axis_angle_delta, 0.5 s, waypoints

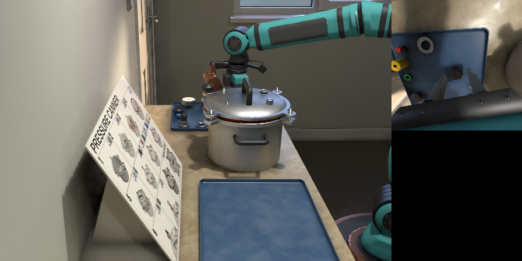R 553 -256 919, 0 0 -100, -10 99 0, 47. Camera 820 1115 1439, -9 -91 -40, -100 9 0

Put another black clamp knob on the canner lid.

position: 1.3 -0.3 -2.4
